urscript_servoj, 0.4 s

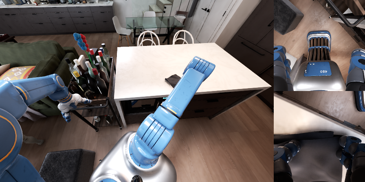R joints 93 42 9 68 -10 48 -147, 49 -749 26, -1 -3 -100, 42 91 -3, 68, tips 0 -45 116, 15 45 117, -15 45 117. L joints -52 43 -32 97 4 54 113, 447 -25 195, 0 0 -100, 0 -100 0, 115, tips 0 72 116, 15 -71 117, -15 -71 117. Torso joints 267. Camera 28 -57 684, 39 -47 -79, -77 -64 0
servoj([1.6151, 0.7366, 0.1493, 1.1935, -0.1761, 0.8436, -2.5622]) # right
rq_move(105) # right
set_thumb([0.000, -0.045, 0.116]) # right
set_index([0.015, 0.045, 0.117]) # right
set_middle([-0.015, 0.045, 0.117]) # right
servoj([-0.9033, 0.7429, -0.5647, 1.6945, 0.0677, 0.9432, 1.9646]) # left
rq_move(0) # left
set_thumb([0.000, 0.072, 0.116]) # left
set_index([0.015, -0.071, 0.117]) # left
set_middle([-0.015, -0.071, 0.117]) # left
set_torso([0.267])

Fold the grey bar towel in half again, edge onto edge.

servoj([1.6210, 0.7736, 0.1510, 1.1236, -0.1752, 0.8743, -2.5765]) # right
rq_move(0) # right
set_thumb([0.000, -0.076, 0.113]) # right
set_index([0.015, 0.070, 0.117]) # right
set_middle([-0.015, 0.069, 0.117]) # right
